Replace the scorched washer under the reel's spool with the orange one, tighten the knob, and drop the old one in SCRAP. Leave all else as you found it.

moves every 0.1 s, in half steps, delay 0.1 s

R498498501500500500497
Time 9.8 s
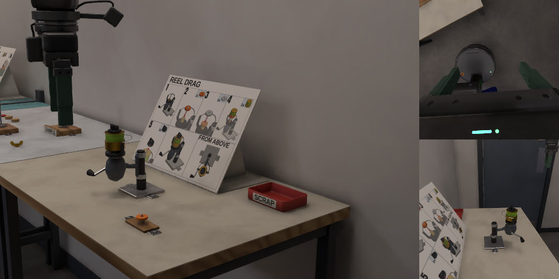C513 R442543457500600500537500407110e354461474

R499500513500502500500
R497502531500506500493
R497502548500510500500
R496502562500512500495
R496504572500514500500
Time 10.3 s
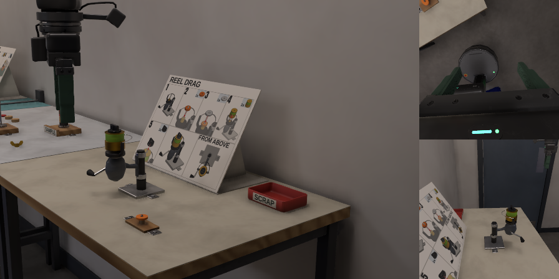C513 R442543466500600500531500405098e353461476

R495504581500516500493
R496504588500518500500
R496504594502520499494
R496506600502520499500
R497506602502520499494
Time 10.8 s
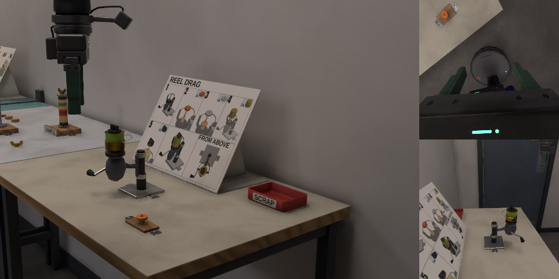C513 R441545490500600499514499401085e352461481

R498508604500520500500
R498508604500520500493
R497506602502520499500
R498504600502520499495
R497506596502520499500
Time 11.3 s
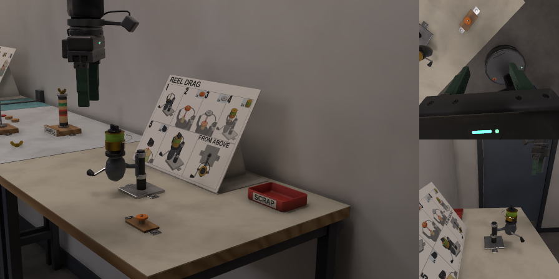C513 R440547518500600499495499400067e356462489

R496506589502518499496
R495506581502516499500
R497504574502516499497
R497502563502514499500
R497502553501510502500
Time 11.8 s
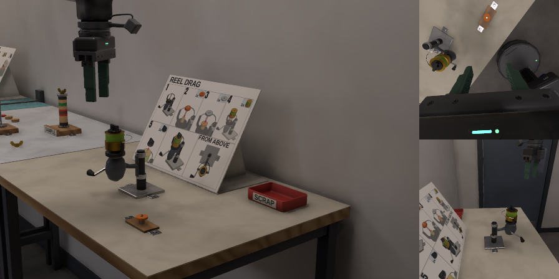C513 R440548539500600499480499402060e360465498

R498500533501506502500
R499500513
hold
hold
hold
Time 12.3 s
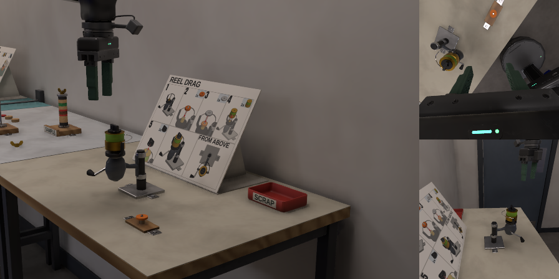C513 R440549544500600499477499403060e362466500

hold
R497498497
R496498495
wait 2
R498498501500502500497
R500504511500506500500
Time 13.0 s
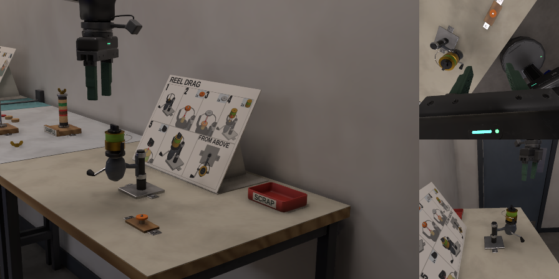C513 R439549543500600499477499403060e362466500

R501510523502512499500
R500516534501518497500
R499518541499522498490
R497522548500524500500
R500522554500526500495
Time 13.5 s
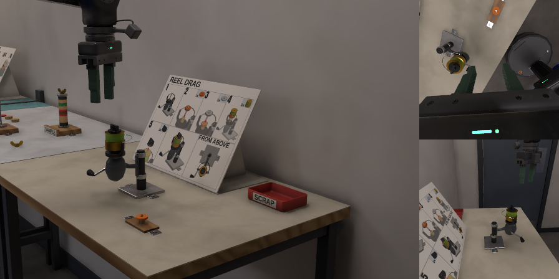C513 R440552552500600499463499407047e365469506

R500524556500528500500
R503524557502530499495
R502524555502528499500
R501524551502528499495
R500522549500526500500
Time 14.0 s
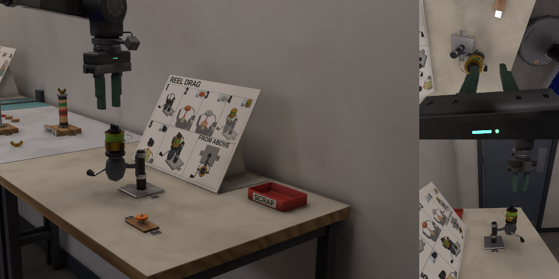C513 R440559567500600499440499420032e369474516

R502518542500522500500
R501516536502518499500
R500512528502516499500
R500504515
R499500503500502500497
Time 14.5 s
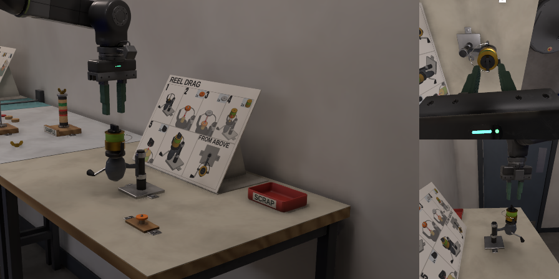C513 R441564578500600499426500432032e372478522

hold
hold
hold
hold
hold
R499504498
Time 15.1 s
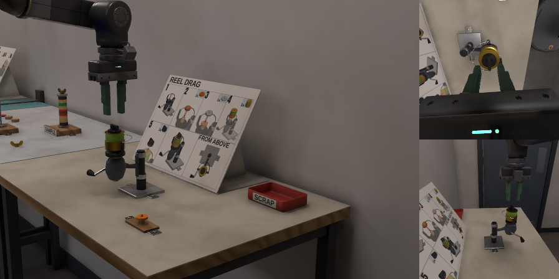C513 R441564578500600499426499432029e372478522

R499512498500502500500
R499522496500504500500
R499524496500504500497
R499526496
R499524498502502499500
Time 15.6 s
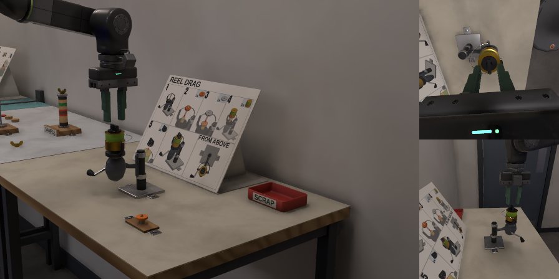C513 R441569578500600499425499434029e373479523

R499520498502502499500
R499516496500502500500
R499510496500502500500
hold
hold
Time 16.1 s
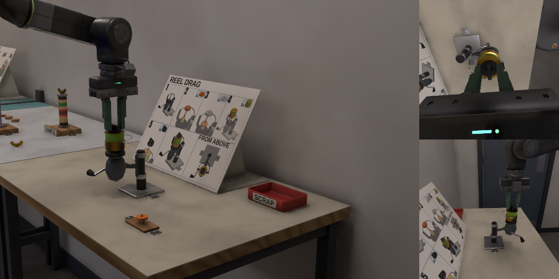C513 R441574578500600500424500435026e374480524

R499496498500500500474
hold
hold
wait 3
R499498498500478500500
R499498498500454500500
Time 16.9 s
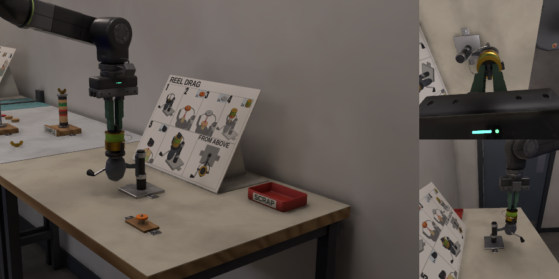C513 R441574578500600499424499435012e374480524

R499498498500428500500
R499498498502408499500
R499498498502398499500
R498498501500398500500
R498498501500398500500
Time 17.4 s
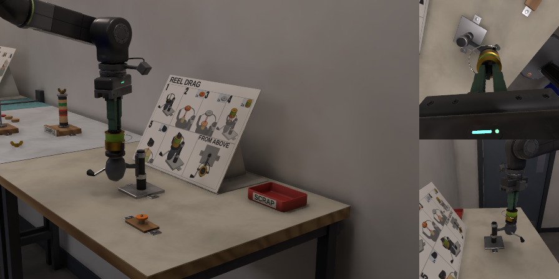C513 R441574578500600500490500400012e374480524

R498498501500398500500
R497498499500398500500
R497498499500398500500
R497498499500398500500
R497498499500398500500
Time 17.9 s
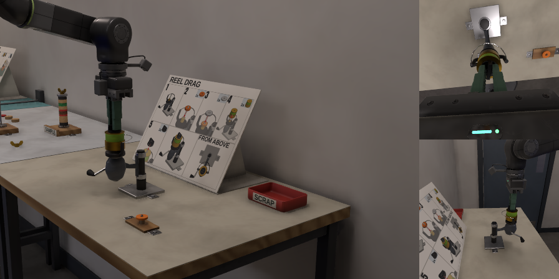C513 R441574578500600500575500434012e373480524

R497498499500398500500
R497498499500398500500
R497498499500398500500
R497498499500396500500
R497498499500396500500
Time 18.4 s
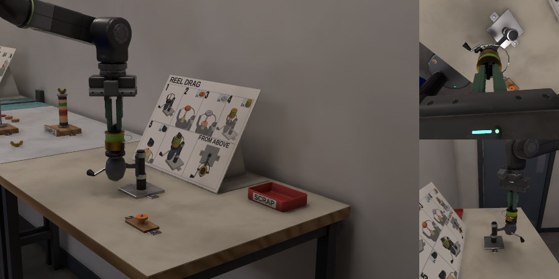C513 R441574578500600500598500522012e373480524

R497498499500398500500
R497498499500398500500
R497498499500398500500
R497498499500398500500
R497498499500398500500
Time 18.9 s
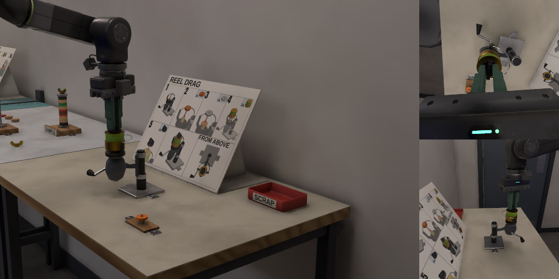C513 R440574578500600500539500592012e373480524

R497498499500398500500
R499498498500402500500
R499498498500418500500
R499498498500440500500
R497498499500468500500
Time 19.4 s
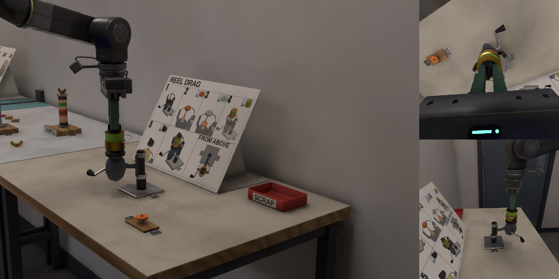C513 R440573578500600500457500590012e373480524

hold
hold
R497496499
R497494499
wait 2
R497496499
R499498498500500500530
hold
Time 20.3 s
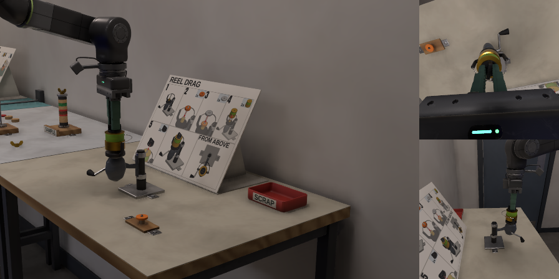C513 R440573578500600500449500586012e373480524

hold
hold
hold
hold
R499498496500504500500
R497498497500522500500
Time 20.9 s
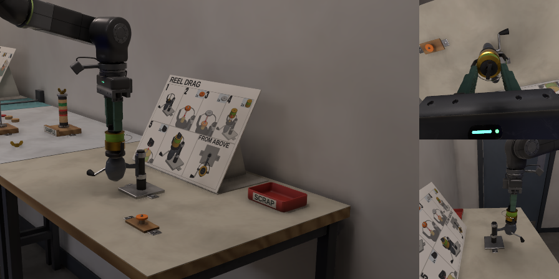C513 R440573578500600500450500587042e373480524

R497498499500544500500
R499498498500570500500
R499498498500590500500
R499498498500600500500
R499498498500602500500
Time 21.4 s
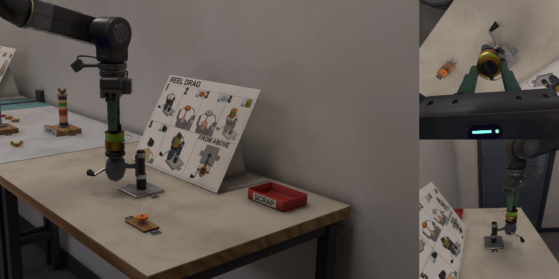C513 R440573578500600500515500599042e373480524

R499498496500602500500
R499498496500602500500
R497498499500602500500
R497498499500604500500
R499500498500604500500
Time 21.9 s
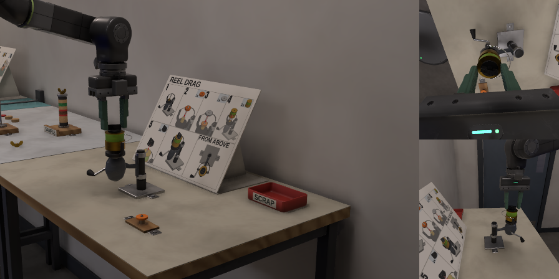C513 R440573578500600500589500546042e373480524

R499498496499602498500
R499498496500602500500
R499498498500602500500
R501498497500602500500
R499498498500602500500
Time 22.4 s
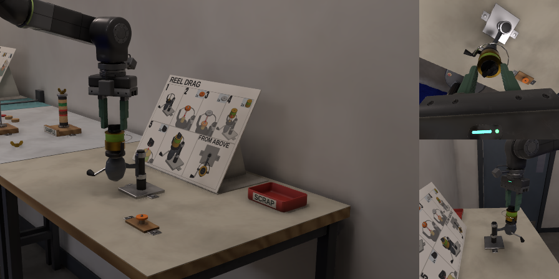C513 R441573578500600500589500454042e373480524

R499498496500602500500
R499498496500602500500
R499498498500602500500
R499498498500602500500
R499498498500602500500
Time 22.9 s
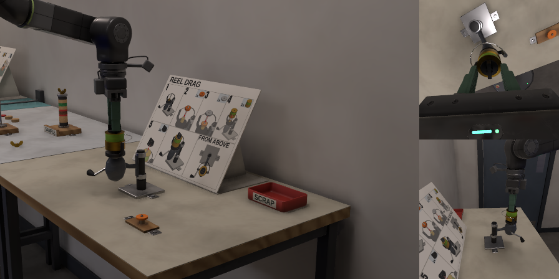C513 R441573578500600499515499401042e373480524

R499498496502602499500
R499498496502602499500
R499498498500602500500
R499498498500602500500
R497498499500598500500
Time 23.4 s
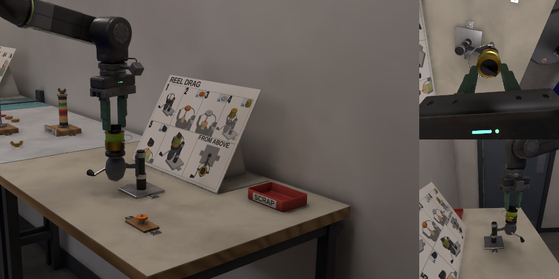C513 R441573578500600500428500430042e373480524

R497498497500582500500
R499498496500560500500
R499498498500532500500
R499498498
hold
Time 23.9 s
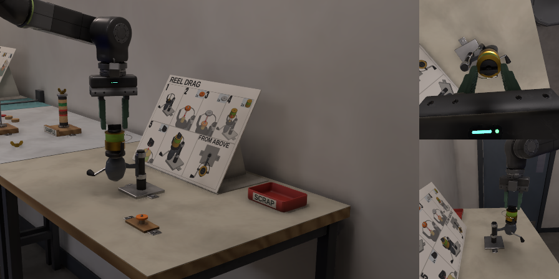C513 R440573578499600500405499469042e373480524

hold
R499498496500500500460
R499498496500500500460
R499498498500500500460
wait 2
R499498496500500500490
R499498496500488500490
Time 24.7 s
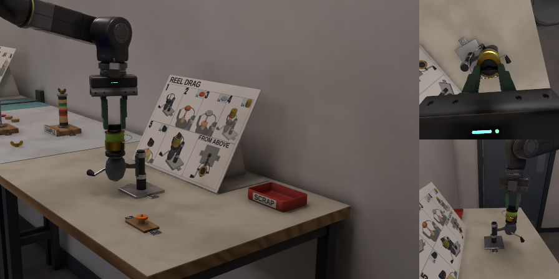C513 R440573578499600500405499469031e374480524

R499498496500470500490
R499498496500446500500
R499498496502422499500
R499498496502408499500
R499498496500404500500
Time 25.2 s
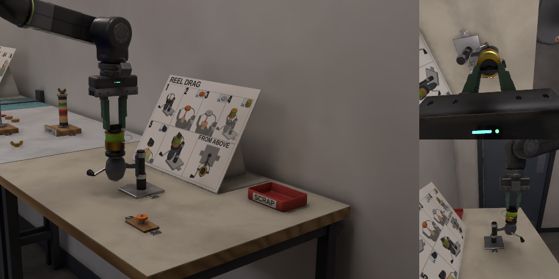C513 R440573578500600500429499430031e373480524

R499498496500404500500
R499498496500404500500
R499498496500402500500
R499498496500402500500
R499498496500404500500
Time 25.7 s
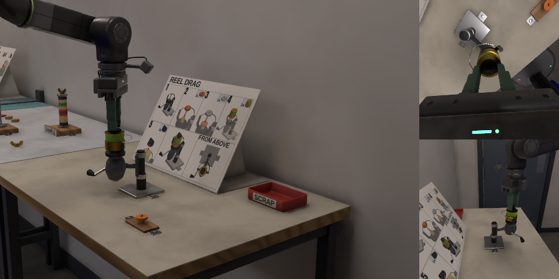C513 R441573578500600499511499401031e373480524

R499498496500404500500
R500498496500402500500
R500498496500402500500
R500496496500404500500
R500496496500404500500
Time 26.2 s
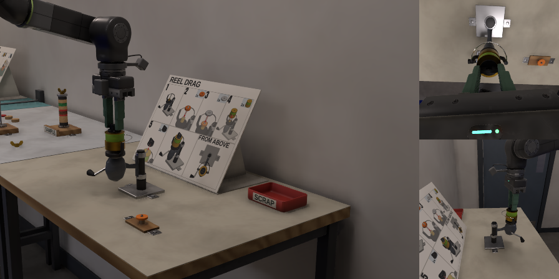C513 R441573578501600500584499446031e373480524

R500496496500404500500
R500496496500402500500
R501496497500402500500
R499496498500404500500
R499496498500404500500
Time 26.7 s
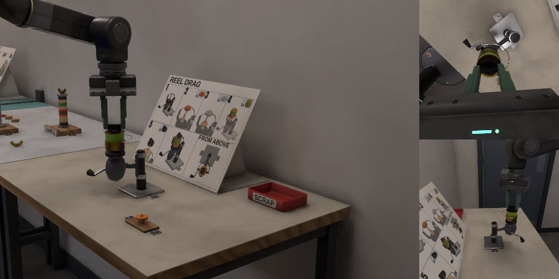C513 R441573578501600500595499532031e373480524

R499496498500402500500
R499496498500402500500
R499496498500404500500
R499496498500404500500
R499496498500404500500
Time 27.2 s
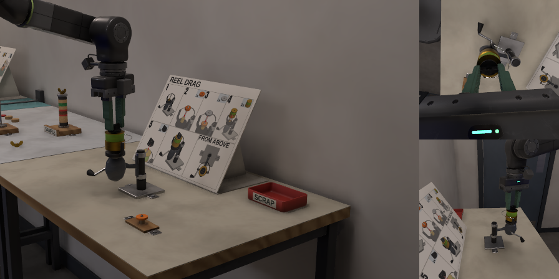C513 R441573578500600501534499594031e373480524

R499496498500402500500
R499496498500402500500
R499496498500414500500
R499496498500434500500
R499494498500458500500
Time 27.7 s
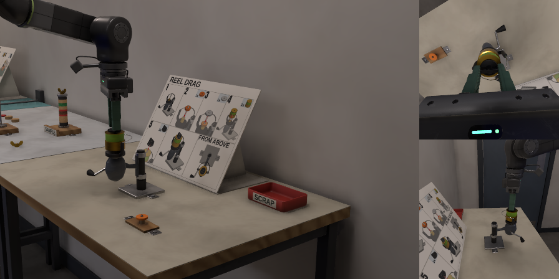C513 R441573578500600501453499588031e373480524

R499494498500480500500
hold
hold
R499496498
R499498498500502500514
R499500498500502500511
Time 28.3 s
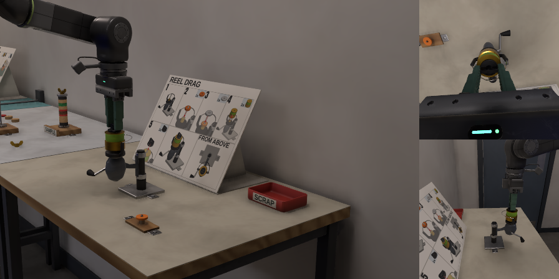C513 R441573578500600500441499581031e373480524

hold
hold
R499498496500502500500
R497498497500520500500
R497498497500542500500
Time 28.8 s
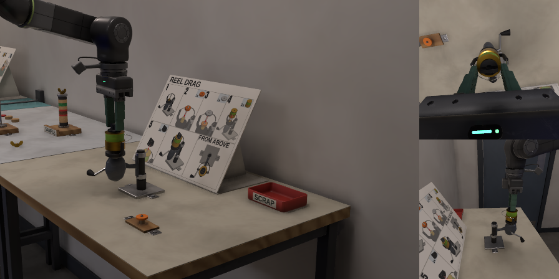C513 R441573578500600500446499584042e373480524

R499498498500568500500
R499498498500586500500
R499498496500596500500
R497498497500598500500
R499498498500598500500
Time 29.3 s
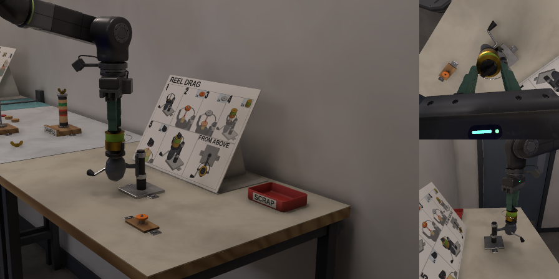C513 R441573578500600500520500598042e373480524

R499500498500598500500
R499500496500598500500
R497498497500598500500
R497496499500596500500
R499498498500596500500
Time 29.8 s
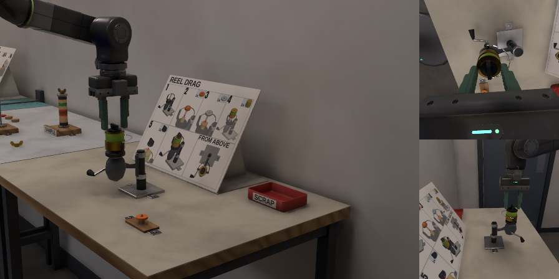C513 R441573579500600500589500545042e373480524

R499498496500598500500
R499498496500598500500
R499498498500598500500
R499498498500598500500
R499498496500598500500
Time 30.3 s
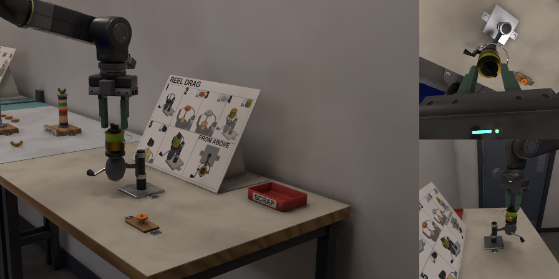C513 R441573578500600500590500457042e373480524

R497498497500598500500
R497498497500598500500
R499498498500598500500
R499498498502598499500
R499498498502598499500
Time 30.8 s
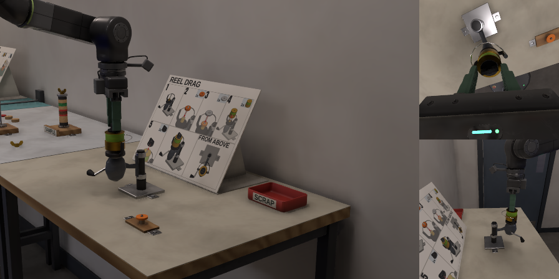C513 R441573578500600500522500402042e373480524

R499498496500596500500
R499498496500596500500
R499498496500598500500
R497498499500596500500
R497498499500578500500
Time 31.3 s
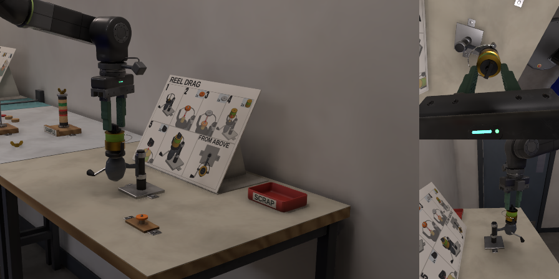C513 R440573578500600499437499422042e373480524

R499498498500556500500
R499498496502530499500
hold
hold
R499498498
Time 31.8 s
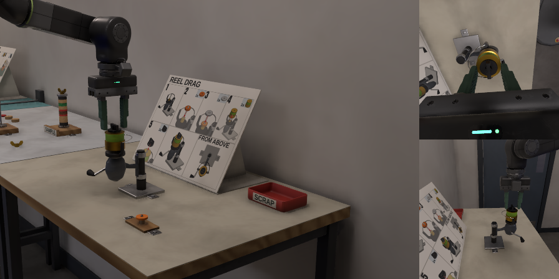C513 R440573578500600500419500441042e373480524

hold
hold
R499498498500500500460
R499498498500500500460
R499498496500500500460
R499498496500500500466
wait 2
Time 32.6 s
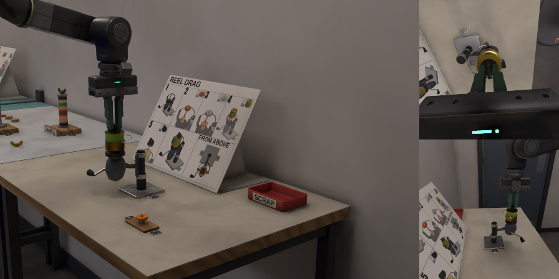C513 R440573578500600500419500441012e373480524

R499498496500490500500
R499498496500470500500
R499498496500444500500
R499498496500422500500
R499498496500408500500
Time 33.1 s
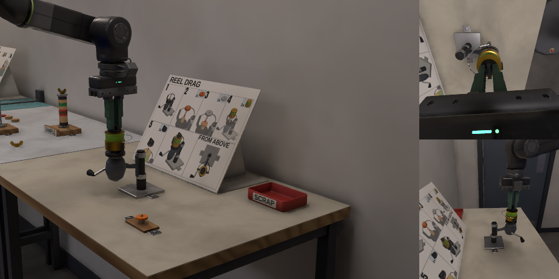C513 R440573578500600500440500420012e373480524

R499498498500402500500
R499498498500402500500
R499498498500402500500
R499498498500402500500
R499496498500402500500
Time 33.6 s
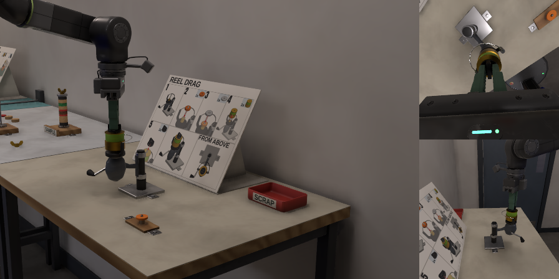C513 R441573578500600500525500403012e373480524

R499496498500402500500
R499496498500402500500
R499496498500402500500
R499496498500402500500
R497496499500402500500
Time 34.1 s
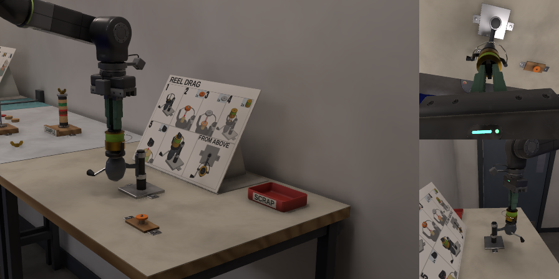C513 R441573578500600500592500460012e373480524

R497496499500402500500
R497496499500402500500
R497496499500402500500
R497496499500402500500
R497496499500402500500
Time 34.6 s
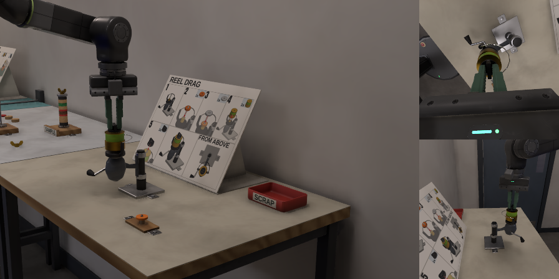C513 R441573578500600500588500547012e373480524

R497496499500402500500
R497496499500402500500
R496496500500402500500
R496496500500402500500
R496494500501402502500
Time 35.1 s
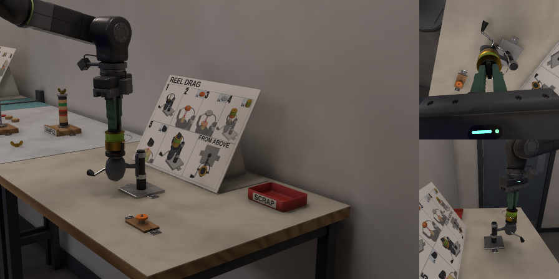C513 R441573578500600500517500599012e373480524

R495494498501402502500
R497494497500414500500
R497494497500432500500
R497494497500456500500
hold
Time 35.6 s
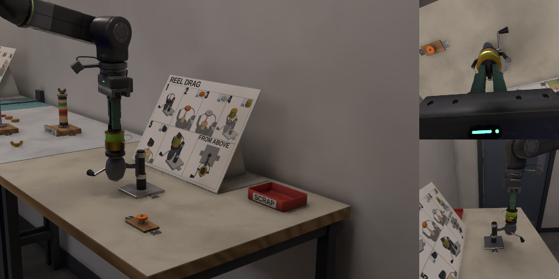C513 R441573578500600500445500583012e373480524

R497494497500496500500
hold
hold
R497496497
R497498497500502500530
R497500497
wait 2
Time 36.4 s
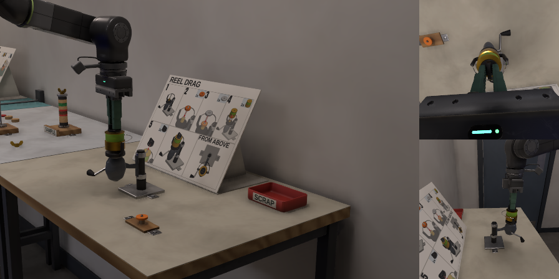C513 R441573578500600500441500581012e373480524

hold
hold
R499498498500504500500
R499498498500520500500
R499498496500540500500
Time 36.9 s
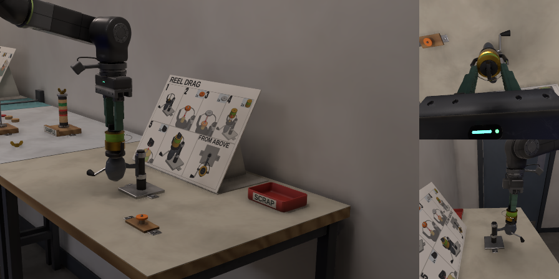C513 R440573578500600500443500583042e373480524

R499498496500566500500
R499498496500588500500
R497498499500596500500
R497498499500598500500
R499498498500598500500
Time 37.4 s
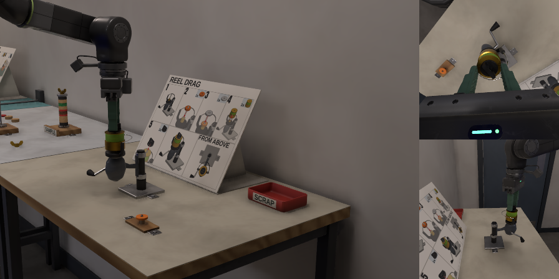C513 R440573578500600500511500599042e373480524

R499498496500598500500
R499498496500598500500
R499498498500598500500
R499498498500598500500
R499498498500598500500
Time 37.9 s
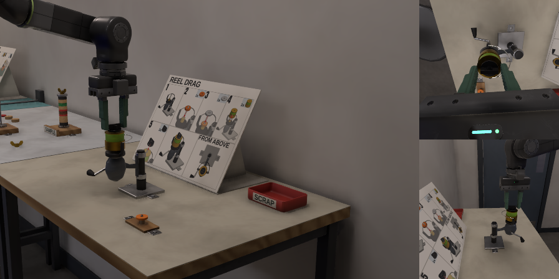C513 R441573578500600500585500552042e373480524

R499498496500598500500
R499498496500596500500
R499498496500596500500
R499498498500598500500
R499498498500598500500
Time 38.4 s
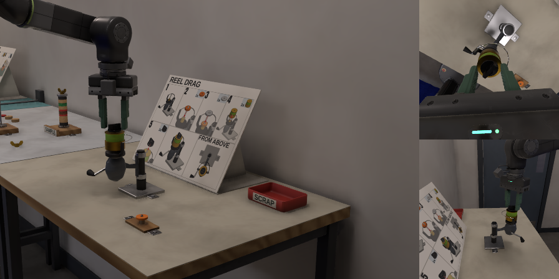C513 R441573578500600500594500466042e373480524

R499498498500598500500
R499498496500598500500
R497498497500598500500
R497498499500598500500
R499498498500598500500
